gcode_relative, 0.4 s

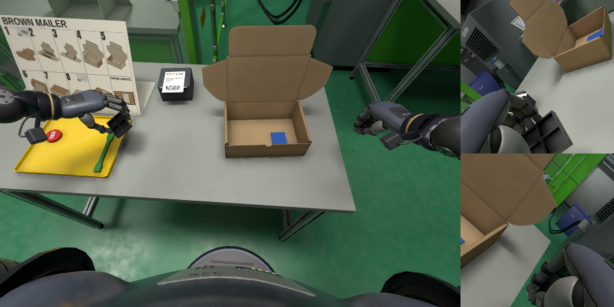R 496 -332 936, 24 5 -97, 94 23 25, 0, tips 14 45 123, 20 52 125, 4 50 125, -13 51 121, -28 53 109. L 480 353 931, 19 -20 -96, -65 71 -28, 47, tips 15 -16 124, 21 -78 125, 4 -78 125, -12 -77 122, -28 -74 109. Camera 119 5 1386, 52 3 -85, 6 -100 0

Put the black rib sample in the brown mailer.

T2 G91 G1 X13.7 Y-85.8 Z4.1 A2.5 B1.8 C-10.6 S32.0
